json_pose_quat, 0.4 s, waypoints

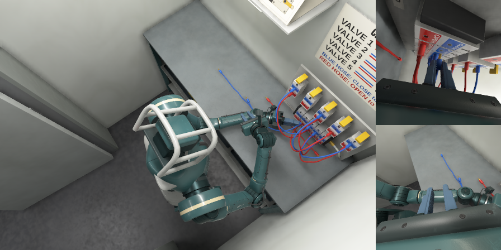R 387 102 249, 1 81 -59, 100 -1 0, 21. L 634 3 114, 76 -63 16, -4 19 98, 11. Base. Camera 104 -274 1393, 1 36 -93, 93 -34 -12
{"right": {"position": [0.387, 0.102, 0.249], "rotation": [0.321, -0.632, -0.627, -0.323], "gripper": 0.021}, "left": {"position": [0.634, 0.003, 0.114], "rotation": [0.706, 0.570, 0.312, 0.282], "gripper": 0.011}, "base": [0.000, 0.000, 0.000]}

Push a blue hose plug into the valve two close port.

{"right": {"position": [0.387, 0.101, 0.249]}, "left": {"position": [0.646, 0.005, 0.115], "gripper": 0.000}}
